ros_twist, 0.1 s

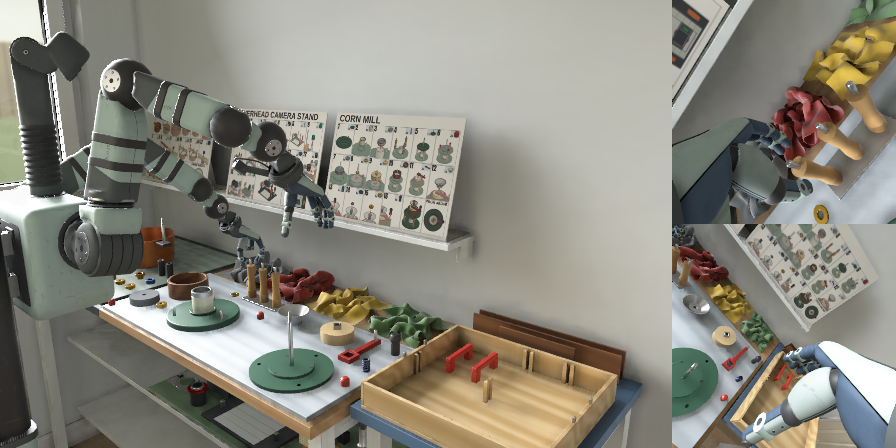R 368 -425 372, 0 0 -100, 100 0 0, 81, tips 13 -10 103, 18 89 104, 3 89 105, -11 90 102. L 623 76 134, 0 0 -100, -100 9 0, 44, tips 13 -11 105, 19 -67 105, 5 -68 105, -8 -34 55. Base. Camera -375 -1211 657, 70 66 -25, 68 -73 -1

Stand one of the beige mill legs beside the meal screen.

right_twist: {linear: {x: 0.000, y: 0.000, z: 0.000}, angular: {x: 0.00, y: 0.00, z: 0.00}}
right_gripper: {position: 0.081}
right_thumb: {thumb_x: 0.000, thumb_y: 0.000, thumb_z: 0.000}
right_index: {index_x: 0.000, index_y: 0.000, index_z: 0.000}
right_middle: {middle_x: 0.000, middle_y: 0.000, middle_z: 0.000}
right_ring: {ring_x: 0.000, ring_y: 0.000, ring_z: 0.000}
left_twist: {linear: {x: 0.002, y: -0.001, z: -0.051}, angular: {x: 0.00, y: 0.00, z: 0.00}}
left_gripper: {position: 0.039}
left_thumb: {thumb_x: 0.000, thumb_y: 0.060, thumb_z: 0.010}
left_index: {index_x: 0.000, index_y: -0.021, index_z: 0.010}
left_middle: {middle_x: 0.000, middle_y: -0.016, middle_z: 0.010}
left_ring: {ring_x: 0.000, ring_y: 0.000, ring_z: 0.030}
cmd_vel: {linear: {x: 0.000, y: 0.000}, angular: {z: 0.00}}
